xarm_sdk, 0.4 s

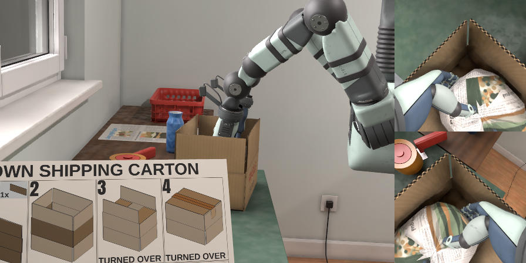R 471 35 892, 18 72 -67, 6 -69 -72, 61, tips 14 7 105, 18 81 105, 4 80 105, -10 78 101. L 471 138 892, 20 -71 -67, -5 -70 72, 62, tips 12 -8 105, 18 -83 105, 3 -82 105, -11 -81 102. Base. Camera 207 1609 1274, 21 -95 -22, -97 -22 4
right.set_servo_cartesian([470.5, 34.5, 891.7, -133.0, -10.0, -5.2])
right.set_gripper_position(648)
right.move_thumb(14.0, 6.5, 105.2)
right.move_index(18.4, 81.0, 105.1)
right.move_middle(3.6, 80.1, 105.0)
right.move_ring(-9.8, 78.3, 101.4)
left.set_servo_cartesian([470.7, 138.1, 891.8, 133.3, -10.3, 6.6])
left.set_gripper_position(657)
left.move_thumb(12.4, -7.8, 105.1)
left.move_index(17.8, -83.2, 105.1)
left.move_middle(3.1, -82.1, 105.1)
left.move_ring(-10.5, -80.5, 102.4)
base.move(0.0, 0.0, 0.0)

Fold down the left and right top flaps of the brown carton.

right.set_servo_cartesian([470.8, 35.4, 842.9, -133.6, -10.0, -4.5])
right.set_gripper_position(490)
right.move_thumb(10.0, 27.2, 103.3)
right.move_index(17.4, 64.0, 106.1)
right.move_middle(3.4, 72.8, 104.8)
right.move_ring(-9.6, 75.2, 101.4)
left.set_servo_cartesian([472.2, 136.3, 843.5, 133.6, -10.4, 6.3])
left.set_gripper_position(496)
left.move_thumb(13.5, -30.3, 102.3)
left.move_index(16.9, -65.4, 106.2)
left.move_middle(4.1, -67.7, 104.2)
left.move_ring(-10.5, -76.2, 102.4)
